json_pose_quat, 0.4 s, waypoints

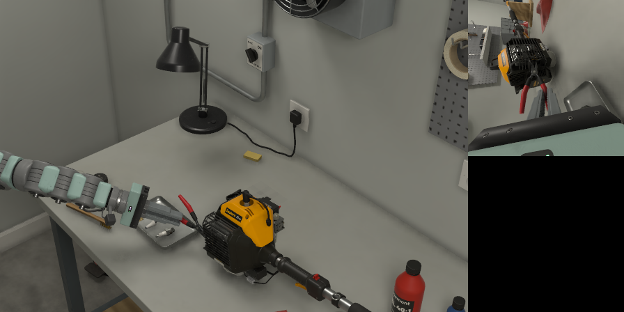R 539 415 97, 70 63 -34, -12 -37 -92, 9. Base. Camera 1712 -519 1379, -58 57 -58, 70 71 -1
{"arm": {"position": [0.539, 0.415, 0.097], "rotation": [0.499, -0.775, 0.261, -0.285], "gripper": 0.009}, "base": [0.000, 0.000, 0.000]}

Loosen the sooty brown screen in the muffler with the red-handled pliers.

{"arm": {"position": [0.539, 0.416, 0.096], "rotation": [0.542, -0.747, 0.274, -0.271], "gripper": 0.000}}
